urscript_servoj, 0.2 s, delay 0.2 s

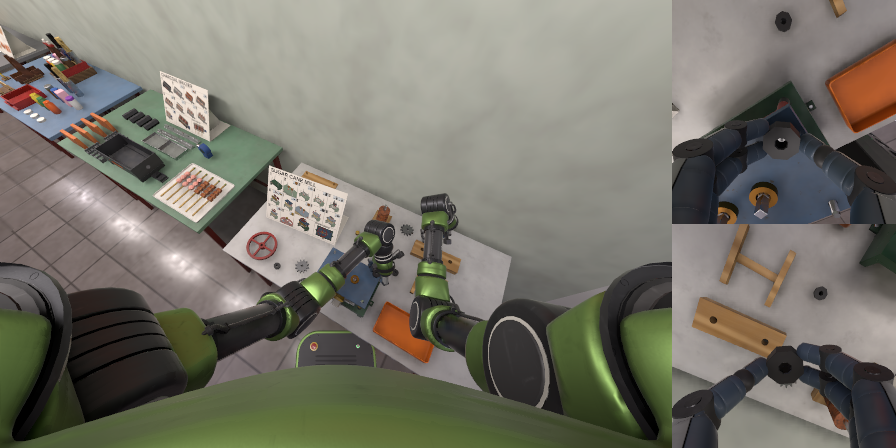R joints 13 9 89 -38 -88 -107, 510 -386 267, -3 1 -100, -4 100 2, 24, tips 0 -21 145, 12 20 146, -12 20 146. L joints -45 20 66 36 -102 70, 378 -161 227, 2 2 -100, -93 -38 -2, 26, tips 0 21 145, 12 -22 147, -12 -21 147. Torso joints 845. Base. Head 0 60. Camera 101 -2 1094, 50 0 -87, 0 -100 0
servoj([0.2209, 0.1608, 1.5482, -0.6637, -1.5365, -1.8748]) # right
rq_move(207) # right
set_thumb([0.000, -0.021, 0.145]) # right
set_index([0.012, 0.020, 0.146]) # right
set_middle([-0.012, 0.020, 0.146]) # right
servoj([-0.7871, 0.3572, 1.1599, 0.6253, -1.7804, 1.2268]) # left
rq_move(203) # left
set_thumb([0.000, 0.021, 0.145]) # left
set_index([0.012, -0.022, 0.147]) # left
set_middle([-0.012, -0.021, 0.147]) # left
set_torso([0.845])
set_base([0.000, 0.000, 0.0000])
set_head([-0.0010, 1.0458])

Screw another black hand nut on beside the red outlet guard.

servoj([0.2197, 0.1625, 1.5460, -0.6643, -1.5371, -1.8738]) # right
rq_move(236) # right
set_thumb([0.000, -0.009, 0.142]) # right
set_index([0.012, 0.011, 0.143]) # right
set_middle([-0.012, 0.009, 0.143]) # right
servoj([-0.7343, 0.3869, 1.1133, 0.6290, -1.7956, 1.1696]) # left
rq_move(162) # left
set_thumb([0.000, 0.035, 0.145]) # left
set_index([0.012, -0.036, 0.147]) # left
set_middle([-0.012, -0.034, 0.147]) # left
set_base([0.000, 0.000, 0.0002])
set_head([0.0002, 1.0459])
